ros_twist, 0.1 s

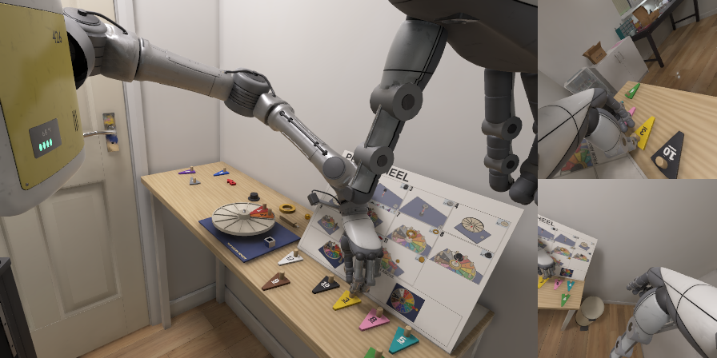R 514 -334 438, 0 0 -100, 100 0 0, 104, tips 9 -10 133, 25 112 135, 7 113 135, -11 113 131. L 661 19 46, 0 -8 -100, -7 99 -8, 17, tips 16 -34 134, 25 -67 136, 7 -67 135, -11 -44 71. Base. Camera 359 -524 519, 17 91 -38, 99 -16 5

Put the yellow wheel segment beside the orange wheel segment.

right_twist: {linear: {x: 0.000, y: 0.000, z: 0.000}, angular: {x: 0.00, y: 0.00, z: 0.00}}
right_gripper: {position: 0.104}
right_thumb: {thumb_x: 0.000, thumb_y: 0.000, thumb_z: 0.000}
right_index: {index_x: 0.000, index_y: 0.000, index_z: 0.000}
right_middle: {middle_x: 0.000, middle_y: 0.000, middle_z: 0.000}
right_ring: {ring_x: 0.000, ring_y: 0.000, ring_z: 0.000}
left_twist: {linear: {x: -0.004, y: 0.000, z: -0.044}, angular: {x: -0.01, y: -0.05, z: 0.00}}
left_gripper: {position: 0.009}
left_thumb: {thumb_x: 0.010, thumb_y: -0.030, thumb_z: 0.000}
left_index: {index_x: 0.000, index_y: 0.030, index_z: 0.000}
left_middle: {middle_x: 0.000, middle_y: 0.030, middle_z: 0.000}
left_ring: {ring_x: 0.000, ring_y: 0.000, ring_z: 0.000}
cmd_vel: {linear: {x: 0.000, y: 0.000}, angular: {z: 0.00}}
